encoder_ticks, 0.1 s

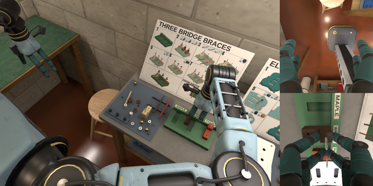R joints 87 62 -95 84 90 -82 23, 515 -375 948, 0 1 -100, 100 -1 0, 15, tips 19 -16 130, 19 15 131, -19 3 131, -19 -6 130. L joints -7 126 13 140 -62 65 -39, 318 249 1047, 0 0 -100, 0 -100 0, 112, tips 19 66 131, 19 -66 131, -19 -66 131, -19 66 131. Torso joints 731. Base. Camera 93 -344 1553, 51 29 -81, 52 -86 2
3040,2752,969,3006,3070,1110,2310,15,19,-16,130,19,15,131,-19,3,131,-19,-6,130,1968,3485,2196,3645,1339,2793,1602,112,19,66,131,19,-66,131,-19,-66,131,-19,66,131,731,0,0,2048

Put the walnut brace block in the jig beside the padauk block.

3011,2767,962,2987,3059,1144,2273,0,19,6,118,19,-21,108,-19,-30,105,-19,26,106,1967,3485,2196,3645,1338,2793,1602,112,19,66,131,19,-66,131,-19,-66,131,-19,66,131,731,0,0,2048
